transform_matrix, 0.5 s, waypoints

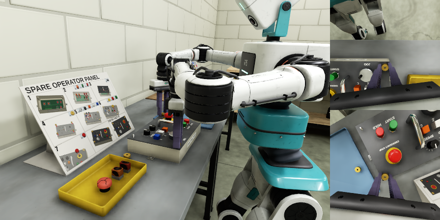R 469 -197 72, 0 0 -100, 75 66 0, 25. L 371 126 71, -1 0 -100, 11 99 0, 24. Base. Camera 336 829 407, 11 -95 -30, -99 -13 3
right matrix: -0.660 0.751 0.000 0.469 0.751 0.660 -0.001 -0.197 -0.001 0.000 -1.000 0.072; gripper: 0.025
left matrix: -0.994 0.110 -0.009 0.371 0.110 0.994 -0.001 0.126 0.009 -0.002 -1.000 0.071; gripper: 0.024
base: 0.000 0.000 0.000

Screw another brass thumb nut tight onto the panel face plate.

right matrix: -0.490 0.872 -0.001 0.469 0.872 0.490 -0.002 -0.196 -0.002 -0.002 -1.000 0.073; gripper: 0.039
left matrix: -0.946 0.324 0.001 0.372 0.324 0.946 -0.001 0.127 -0.001 -0.001 -1.000 0.071; gripper: 0.038
base: 0.000 0.000 -0.001
